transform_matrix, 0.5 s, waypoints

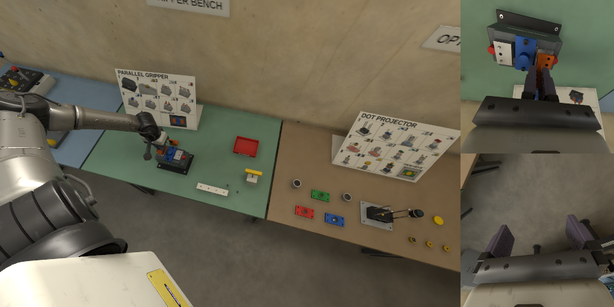R 368 -456 409, 0 0 -100, 0 -100 0, 94. L 269 564 169, 0 0 -100, -51 86 0, 9. Base. Head 45 64. Camera 204 44 941, 31 31 -90, 71 -71 0
right matrix: 1.000 0.001 0.000 0.368 0.001 -1.000 0.000 -0.456 0.000 0.000 -1.000 0.409; gripper: 0.094
left matrix: -0.861 -0.508 -0.003 0.269 -0.508 0.861 0.001 0.564 0.002 0.002 -1.000 0.169; gripper: 0.009
base: 0.000 0.000 0.000
head: 0.784 1.119

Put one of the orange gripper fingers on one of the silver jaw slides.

left matrix: -0.861 -0.509 -0.003 0.269 -0.509 0.861 0.002 0.564 0.001 0.003 -1.000 0.163; gripper: 0.000
